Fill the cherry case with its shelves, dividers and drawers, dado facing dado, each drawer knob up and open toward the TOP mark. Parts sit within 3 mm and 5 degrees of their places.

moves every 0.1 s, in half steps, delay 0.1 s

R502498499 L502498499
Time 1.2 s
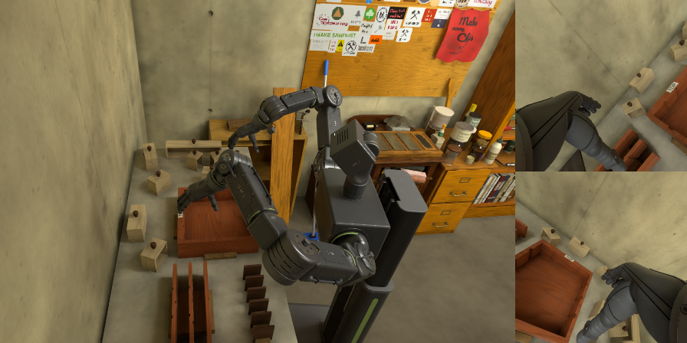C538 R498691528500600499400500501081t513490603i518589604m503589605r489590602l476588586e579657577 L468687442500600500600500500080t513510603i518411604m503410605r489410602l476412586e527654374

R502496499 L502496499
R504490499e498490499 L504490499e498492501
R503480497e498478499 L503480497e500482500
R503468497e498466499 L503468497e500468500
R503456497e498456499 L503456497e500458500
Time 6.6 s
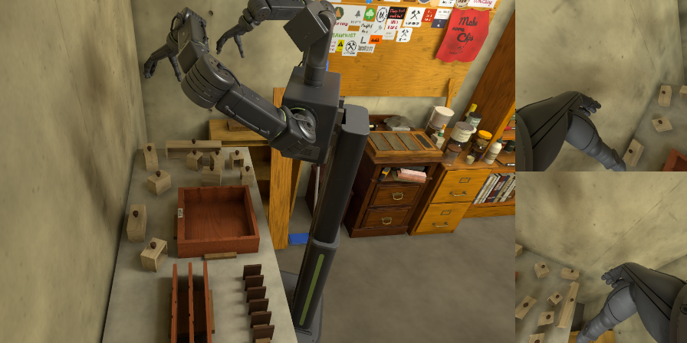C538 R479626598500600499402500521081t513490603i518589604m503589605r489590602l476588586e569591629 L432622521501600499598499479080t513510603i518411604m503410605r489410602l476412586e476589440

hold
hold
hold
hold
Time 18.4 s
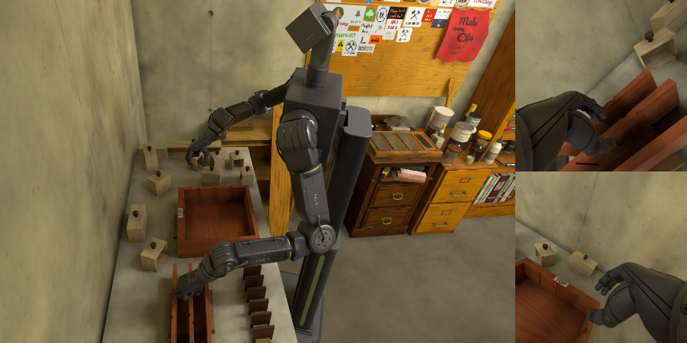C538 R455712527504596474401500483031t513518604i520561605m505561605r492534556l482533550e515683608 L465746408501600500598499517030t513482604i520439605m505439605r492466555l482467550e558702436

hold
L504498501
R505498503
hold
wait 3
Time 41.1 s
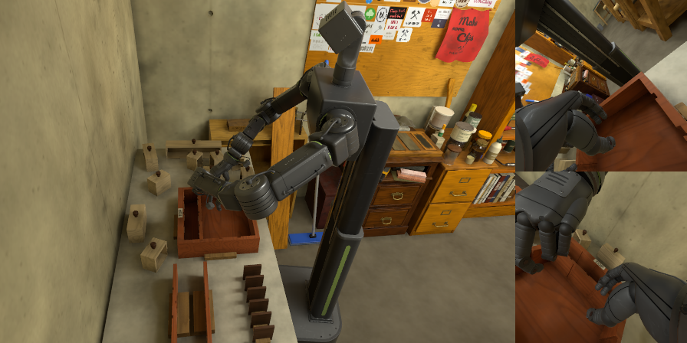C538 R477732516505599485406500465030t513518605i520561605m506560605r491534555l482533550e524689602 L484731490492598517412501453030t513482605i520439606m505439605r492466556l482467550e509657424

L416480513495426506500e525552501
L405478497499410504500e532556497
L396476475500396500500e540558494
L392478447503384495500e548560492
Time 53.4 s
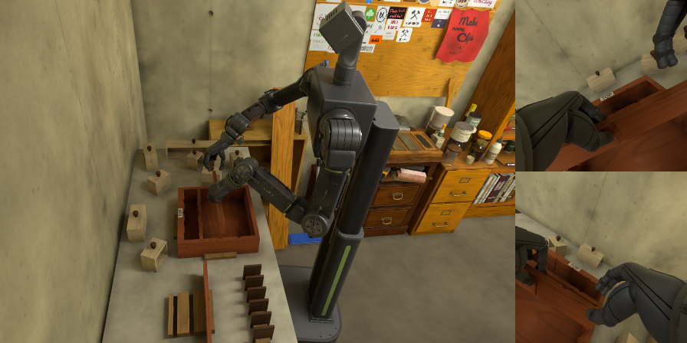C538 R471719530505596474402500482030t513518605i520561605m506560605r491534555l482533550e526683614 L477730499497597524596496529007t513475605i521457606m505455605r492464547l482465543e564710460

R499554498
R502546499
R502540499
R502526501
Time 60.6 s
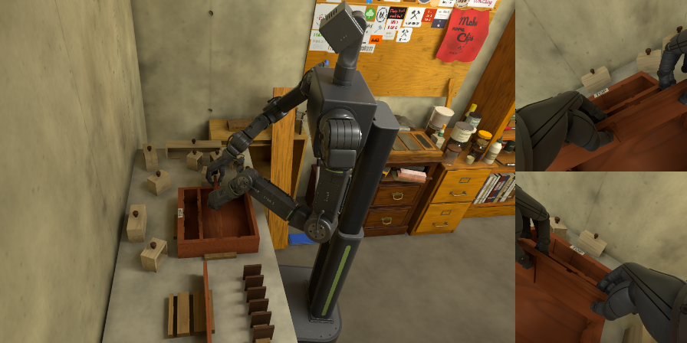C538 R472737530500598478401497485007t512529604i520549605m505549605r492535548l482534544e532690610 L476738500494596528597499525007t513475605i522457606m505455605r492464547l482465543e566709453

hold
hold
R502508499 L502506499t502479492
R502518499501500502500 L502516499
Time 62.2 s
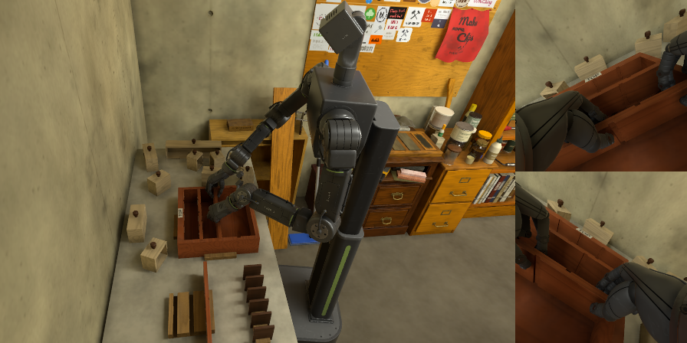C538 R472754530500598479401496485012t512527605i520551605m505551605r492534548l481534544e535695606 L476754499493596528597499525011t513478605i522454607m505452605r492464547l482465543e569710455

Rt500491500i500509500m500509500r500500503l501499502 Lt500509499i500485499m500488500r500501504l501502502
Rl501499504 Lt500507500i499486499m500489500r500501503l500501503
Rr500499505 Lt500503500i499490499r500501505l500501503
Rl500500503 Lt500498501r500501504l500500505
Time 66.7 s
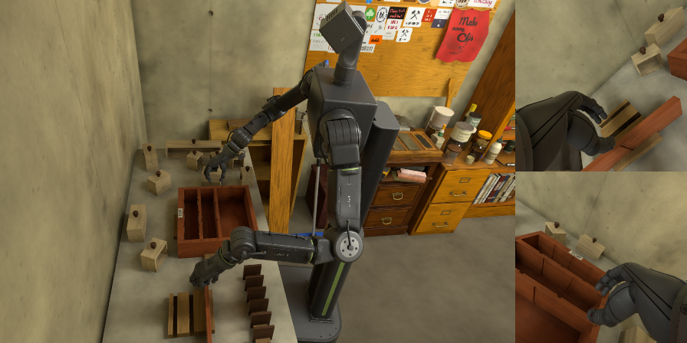C538 R472731530500598479401496485031t512518605i520560605m505561605r492534555l482533550e531689610 L477732410500600500599500517030t513482604i520439606m505439605r491467555l482467550e574695422

R569422515493498496500e511478543 L504552499
R582408515492498494500 L504560501
R575416515494498495500 L505554503
R560434511496498495500 L503544503
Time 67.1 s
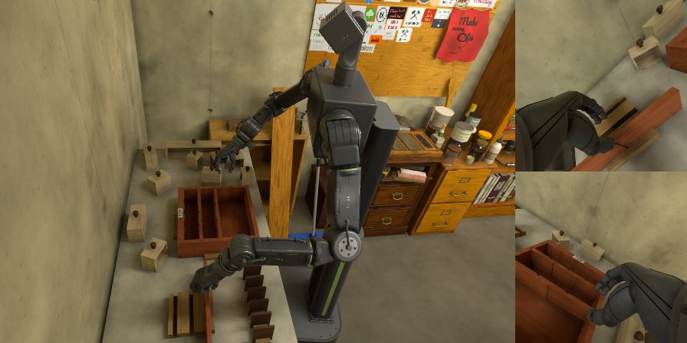C538 R484717532502597474401498484031t512518605i520560605m505561605r492534555l482533550e534686618 L477742410500600500599499517030t513482604i520440606m505439605r491467555l482467550e574697424

R535462506 L501526502
R518482503
hold
hold
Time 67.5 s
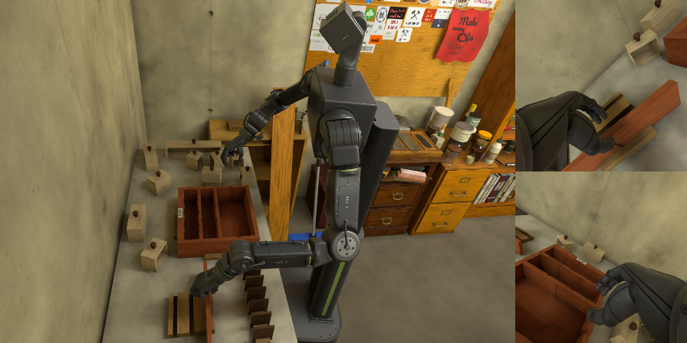C538 R489713533504596474401499484031t512518605i520560605m505561605r492534555l482533550e534684619 L477745410500600500599500517030t513482604i520440606m505439605r491467555l482467550e574698425

hold
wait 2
L502514501
L502530501
L501542504
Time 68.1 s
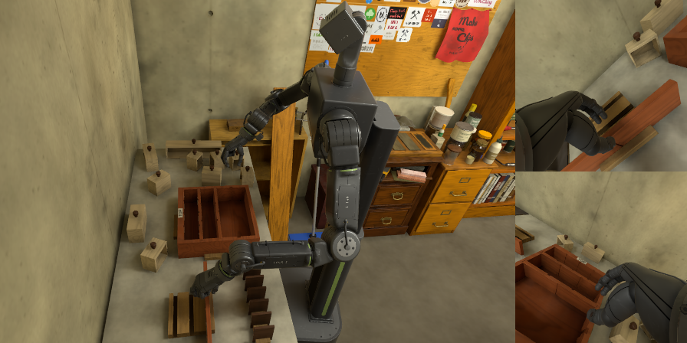C538 R489713533504596474401500484031t512518605i520560605m505561605r492534555l482533550e534684619 L477746410500600500599500517030t513482604i520439606m505439605r491467555l482467550e574698425

L501544504
L501540502
L502536501
L502522501
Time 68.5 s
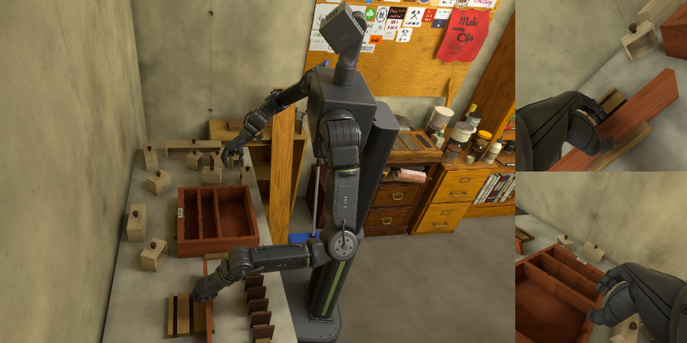C538 R489713533504596474401500484031t512518605i520560605m505561605r492534555l482533550e534684619 L477753410501600500599499517030t513482604i520440606m505439605r491467555l482467550e573699427

hold
hold
Lt500498500i500505500m500503500
Lt500495500i500507500m500505500
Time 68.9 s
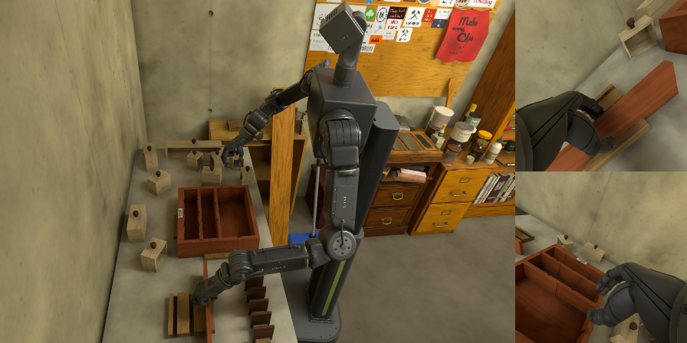C538 R489713533504596474401500484031t512518605i520560605m505561605r492534555l482533550e534684619 L477756410500600500599500517030t513482604i520439606m505439605r491467555l482467550e572699428

Li500507500m500505500
Lt500496500i500507499m500505500
Lt500496500i500507499m500505500
Li500506500m500505500
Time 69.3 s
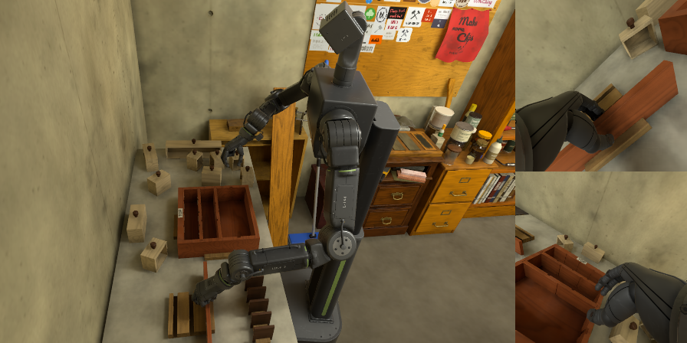C538 R489713533504596474401500484031t512518605i520560605m505561605r492534555l482533550e534684619 L477756410500600500599500517018t513477604i520447606m505445605r491467555l482467550e572699428

Lt500496500i500505500m500506500
Lt500496500i500505500m500506500
Lt499500500i500500499m500506500
L502488501m500506500
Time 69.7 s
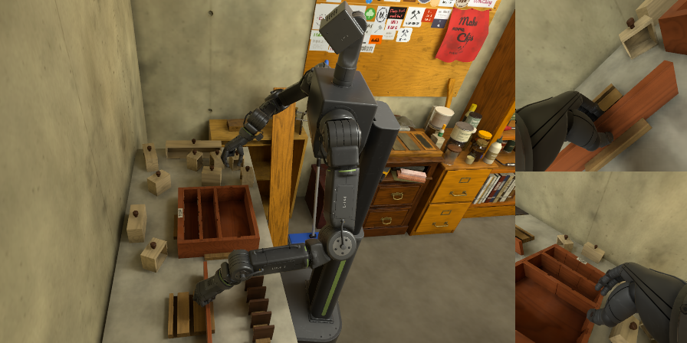C538 R489713533504596474401500484031t512518605i520560605m505561605r492534555l482533550e534684619 L477756410500600500599500517009t513475605i521453606m505452606r491467555l482467550e572699428

L502476501t500494499i499504499m500502499
L502460501t501486496i498508498m500504497r500499498l501500499
L502448501t502480493i498510497m499507495r500500497l501500498
L502426501t502480493i498510496m499508495
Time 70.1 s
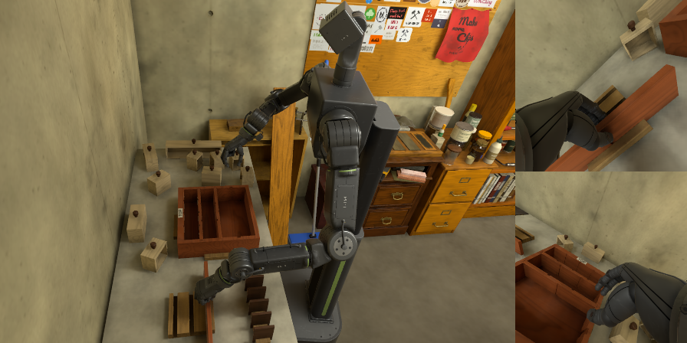C538 R489713533504596474401500484031t512518605i520560605m505561605r492534555l482533550e534684619 L477753411500600500599500517008t513474605i520454606m506453606r491466555l482467549e573699427

L502408501i498511496r500500498l500500498
L502400501m499509495r500500498l500500498
L501404502t503481493r500500498
L500420500r500500498l501499498
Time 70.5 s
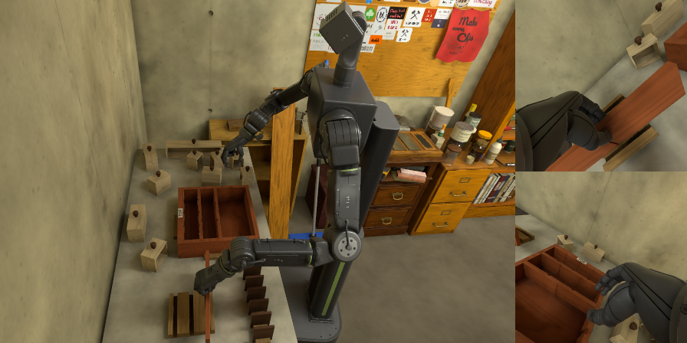C538 R489713533504596474401500484031t512518605i520560605m505561605r492534555l482533550e534684619 L477738411500600500598500517007t512474605i521455606m505453605r491467552l482467547e574696423

L501438502
L502462501m500508496r500499498l500499498
L502480501
hold
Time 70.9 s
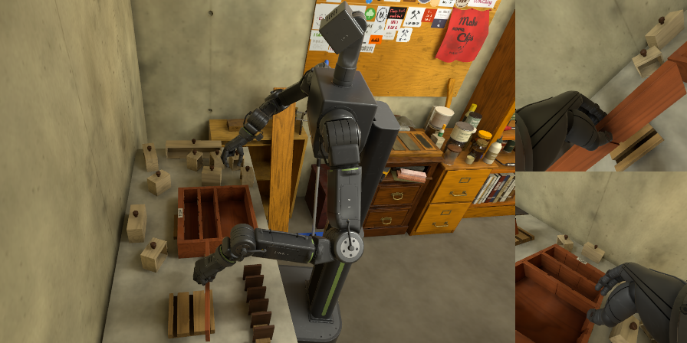C538 R489713533504596474401500484031t512518605i520560605m505561605r492534555l482533550e534684619 L477729410500600500599500517007t512473605i521455606m504453605r492466550l482466545e574694421

Lt504481493r500499498l500499499
hold
hold
L504498507500504500500i496511495r500499499l500500499
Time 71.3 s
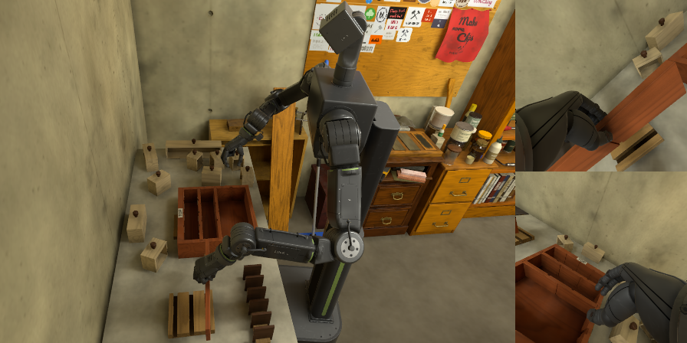C538 R489713533504596474401500484031t512518605i520560605m505561605r492534555l482533550e534684619 L477728410500600500599500517007t513473605i521455606m504453605r492465548l482465543e574694420

L504498513500510500500
L506496521500518500500
L507496529498526501500
L510496539498536501500
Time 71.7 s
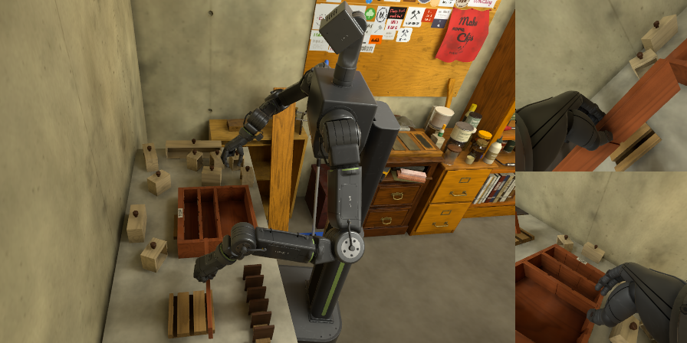C538 R489713533504596474401500484031t512518605i520560605m505561605r492534555l482533550e534684619 L477728412500600500599500513007t513473605i519454606m504454605r492464547l481465543e574693420

L512496547500544500500
L514496554500552500500
L514496561500558500500
L516498566501564502500
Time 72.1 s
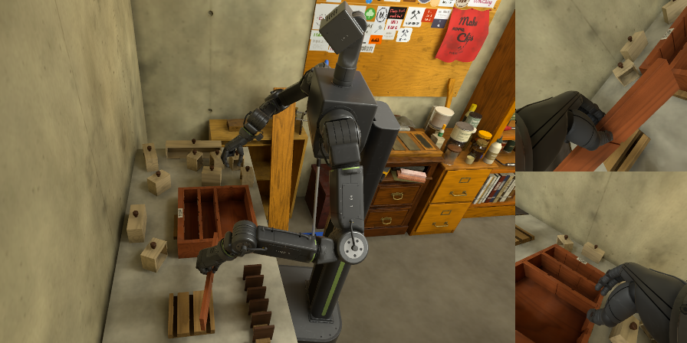C538 R489713533504596474401500484031t512518605i520560605m505561605r492534555l482533550e534684619 L479728419500600499599500489007t513473605i519454606m504454605r492464547l481465542e576691417

L517496570501566502500e490480480
L517496570501568502500t502481494i498513495m501507497r500499500e484482482
L516496573500568500500
L515496571500568500500
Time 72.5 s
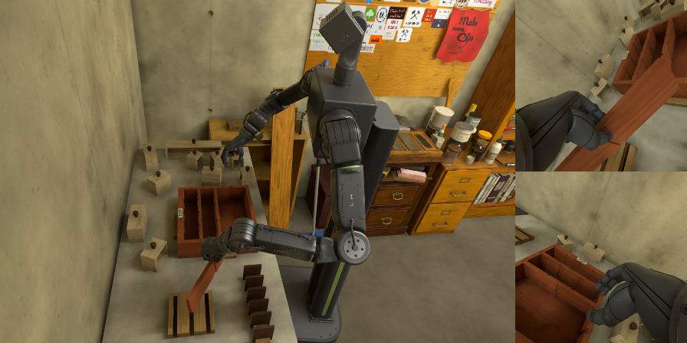C538 R489713533504596474401500484031t512518605i520560605m505561605r492534555l482533550e534684619 L482728430499600499589500454007t513473605i520454606m505454605r492464547l481465542e575687413

L515496571501568502500
L517496570501568502500
L516496573501570502500e456486486
L516496573500568500500e447480485
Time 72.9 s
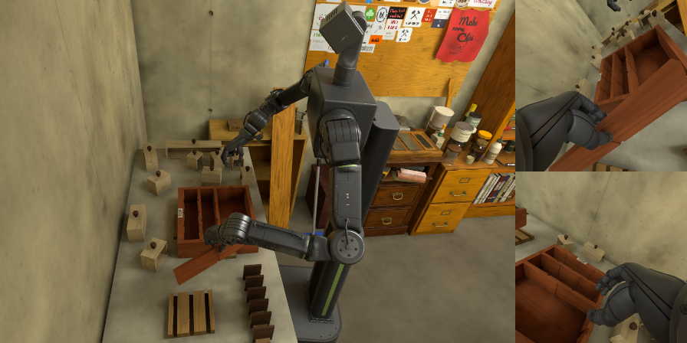C538 R489713533504596474401500484031t512518605i520560605m505561605r492534555l482533550e534684619 L484728441498600499564500423007t512474605i521455606m506453606r492464547l481465542e570685410

L516496573500568500500e440476482
L515496571502568499500e437474484
L517496570502568501500t504480493e432474489
L517496570502568501500e430478496
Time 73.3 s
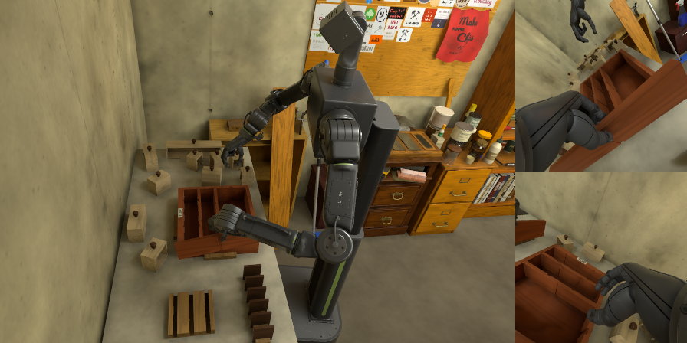C538 R489713533504596474401500484031t512518605i520560605m505561605r492534555l482533550e534684619 L487728455498600499525500403007t512474605i521455606m506453606r492464547l481465542e558680407

L517496570502568501500e428482503
L517496570500568500500e424488512
L517496570500568500500e422492519
L515496571501568502500e422494526
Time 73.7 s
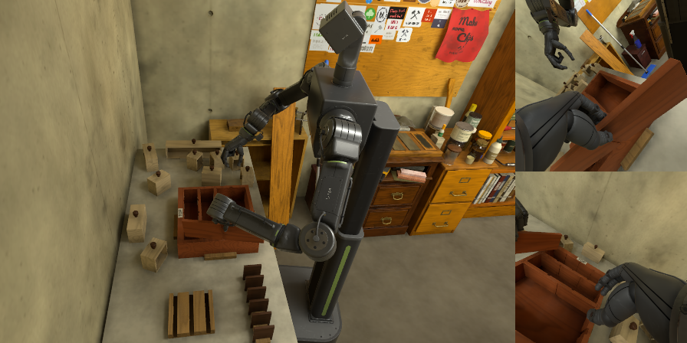C538 R489713533504596474401500484031t512518605i520560605m505561605r492534555l482533550e534684619 L489728465497600501491501400007t512474605i521455606m506453606r492464547l481465542e550678408

L515496571502568501500e419494531
L515496571502568499500e417492536
L515498571502568499500t505480493e412482539
L515498571502568499500e406472543
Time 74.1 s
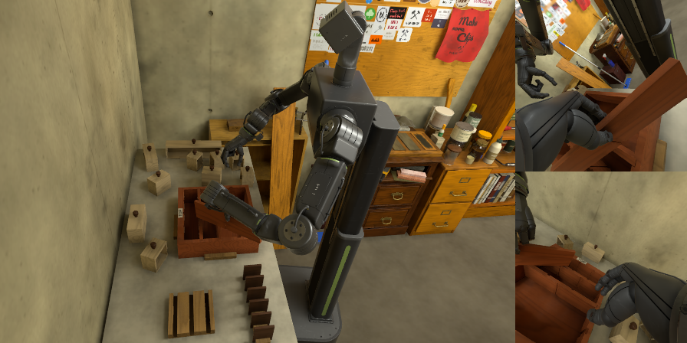C538 R489713533504596474401500484031t512518605i520560605m505561605r492534555l482533550e534684619 L491728476497600502453501412007t512474605i521455606m506453606r492464547l481465542e537677412

L515500571502566501500e403462546
L514502569501566502500e404458554
L514504567500564500500e406458562
L514504561500560500500e415460565
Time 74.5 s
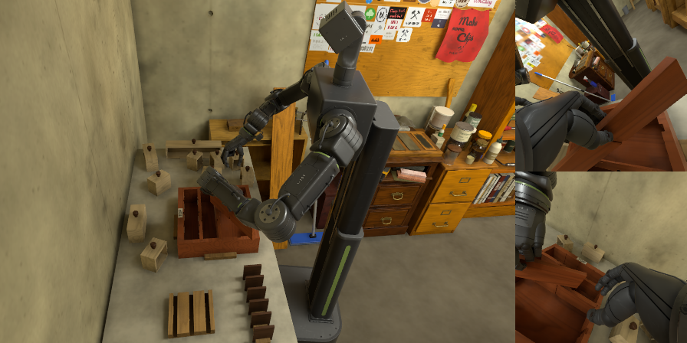C538 R489713533504596474401500484031t512518605i520560605m505561605r492534555l482533550e534684619 L493729489498600504420501440007t513474605i521455606m506453606r492464547l481465542e517670422

L512504555500554500500e428464566
L511502545500546500500e443468559
L509502537500538500500e454474554
L509500529502528499500e465480542
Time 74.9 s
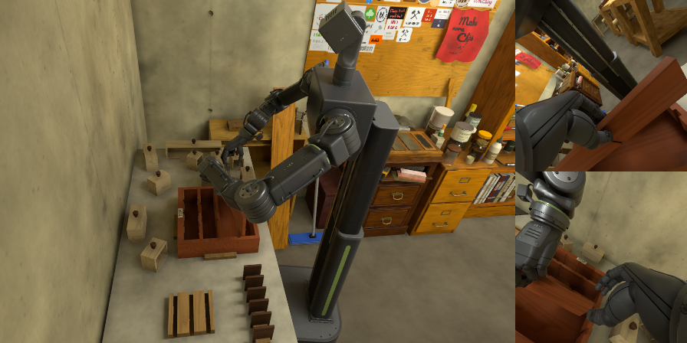C538 R489713533504596474401500484031t512518605i520560605m505561605r492534555l482533550e534684619 L495730498500600504406501465007t513474605i521455606m506453606r492464547l481465542e508665431

L506500521502520499500e474486533
L506498513500512500500
hold
L502498501501502502500
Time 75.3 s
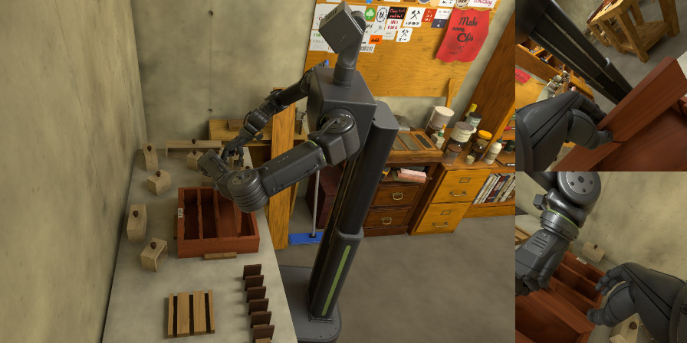C538 R489713533504596474401500484031t512518605i520560605m505561605r492534555l482533550e534684619 L496730502501600505402502479007t513474605i521455606m506453606r492464547l481465542e504663437

hold
L502498499t505480492i496512494
hold
hold
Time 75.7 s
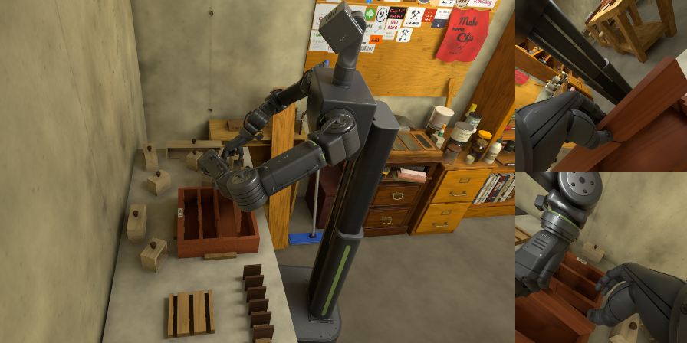C538 R489713533504596474401500484031t512518605i520560605m505561605r492534555l482533550e534684619 L496730502500600505402501480007t513474605i520455606m506453606r492464547l481465542e503663437

hold
hold
Lt502481493i499514494m499506497
hold
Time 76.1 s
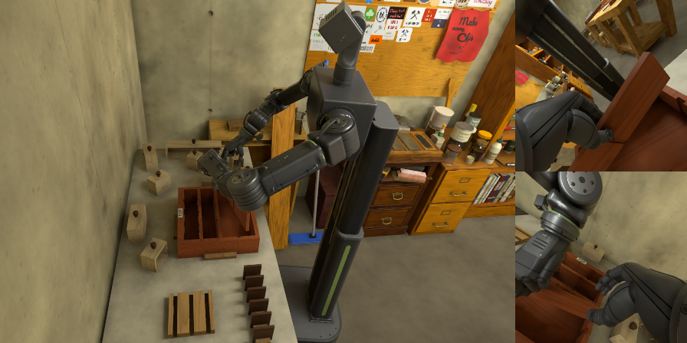C538 R489713533504596474401500484031t512518605i520560605m505561605r492534555l482533550e534684619 L496730502500600505402501479006t516473605i518453606m506455605r492464547l481465542e503663437

Lt501481494
hold
hold
R501524498500498500500
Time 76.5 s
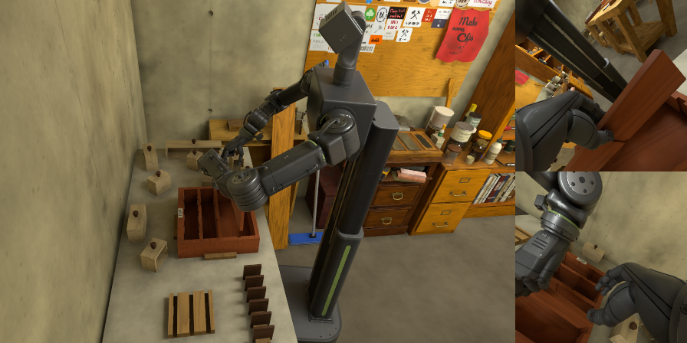C538 R489713533504596474401500484031t512518605i520560605m505561605r492534555l482533550e534684619 L496730502500600505402501479007t515474605i522455605m506454606r492464547l481465542e503663437

R498550494500494500500
R498574492500492500500
R497582490498492501500
R498580492
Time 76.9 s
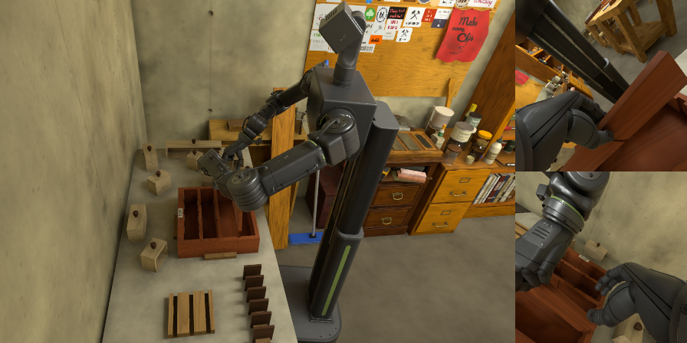C538 R488719532505596474402500481031t512518605i520560605m505561605r492534555l482533550e536686619 L496730502500600505402501479007t514474605i522455605m506454606r492464547l481465542e503663437

R499574496
R502564499500498500500e510510493
R502554501
R502534501
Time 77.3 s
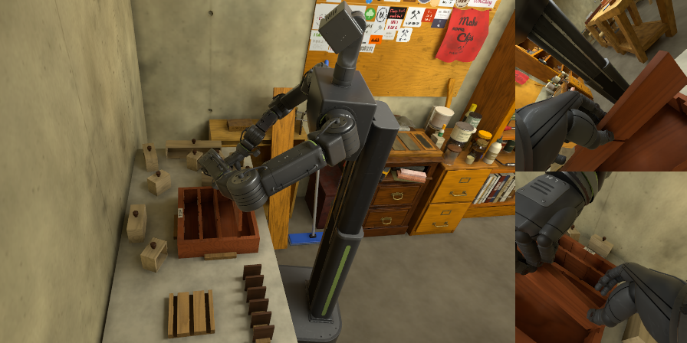C538 R488732531506596473402500479031t512518605i520560605m505561605r492534555l482533550e539689617 L496730502500600505402501479007t514474605i522455605m506454606r492464547l481465542e503663437

hold
R502504499
R502500499t501504500i500498500m500497500
Rt501506500i500496500m500495500
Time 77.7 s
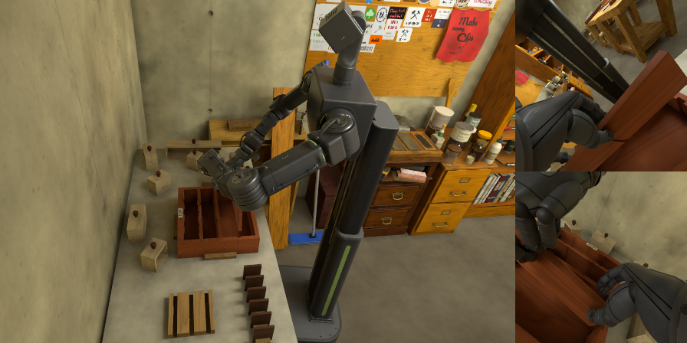C538 R488737531506596474402500478031t512518605i520560605m505561605r492534555l482533550e540690617 L496730502500600505402501479007t514474605i522455605m506454606r492464547l481465542e503662437

Ri500496500
Rt500505500i500496500m500495500
Rt500505500i500496500m500495500
Rt500505500i500496500m500495500
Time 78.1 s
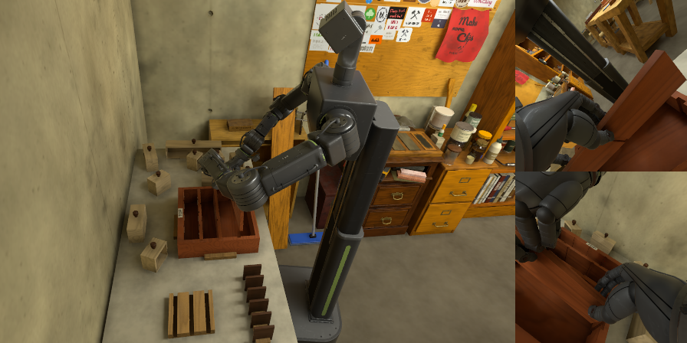C538 R488737531506596474402500479020t513523605i520556605m505555605r492534555l482533550e540690617 L496730502500600505402501479007t515474605i522455605m506454606r492464547l481465542e503662437

Rt500505500i500495500m500495500 Lt501480493m499505498
Rt500506500i500495500m500495500
Rt500502500i500495500m500495500
Rt500500499i500495500m500500499
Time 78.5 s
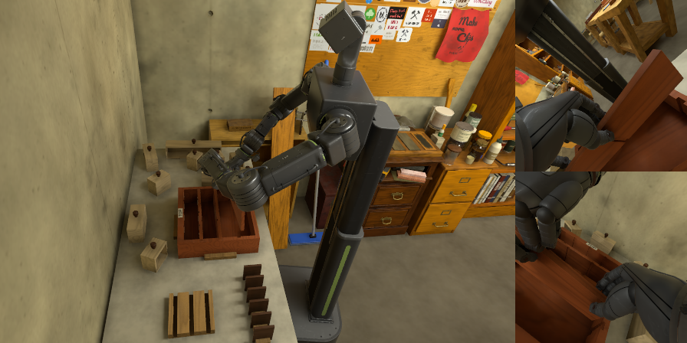C538 R488737531506596474402500479010t513527605i520551605m505550606r492534555l482533550e540690617 L496730502500600505402501479007t515474605i522455605m506454606r492464547l481465542e503662437

Rt500505499i500499500m500498499
Rt501512497i499498499m500497498r500500499
Rt501518495i499496498m500493498r500500498l500500498
Rt502519493i498493497m500491496r500500497l501500498
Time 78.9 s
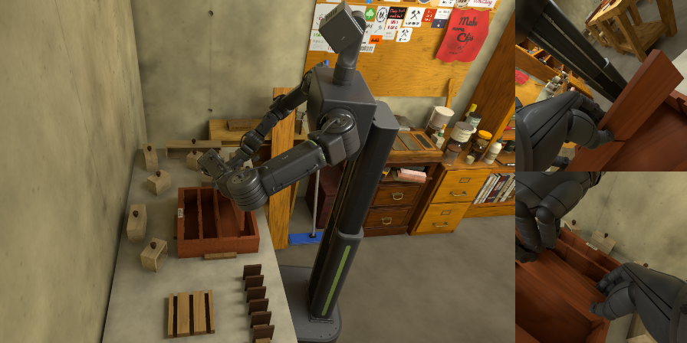C538 R488737531506596474402500479009t513528605i520549606m505549605r492534555l482533550e540690617 L496730502500600505402501479007t515474605i522455605m505454606r492464547l481465542e503662437

Rt502517494
Rr500500498l501500498
Rr500500498 Lt500480493
R503488497504500501500r500500498l500500498 L503492497504500501500
R503470495511500503500 L503482491513500500500e502480479
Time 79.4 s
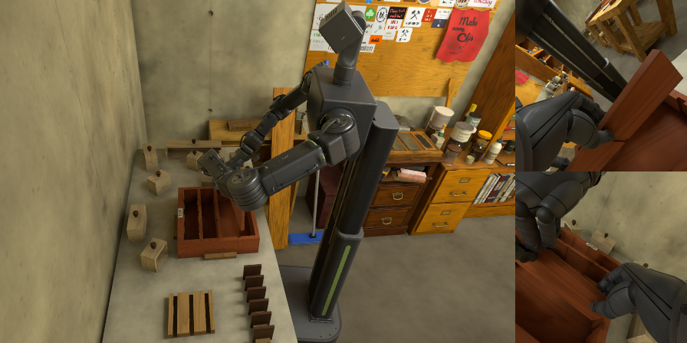C538 R488737531506596474402500479007t513529605i519549605m506549605r492533551l483533546e540690617 L496730502500600505402501479007t515474605i522455605m505454606r492464547l481465542e504662436

R505466496522504504500r500500498l500500498 L503490491524504503500e504474472
R512478505533510507500 L503514497533510505500e504480478
R513492509533512507500 L503528503531512507500e502492491
Rr499501498l500501499 L501524504522508504500e501500498
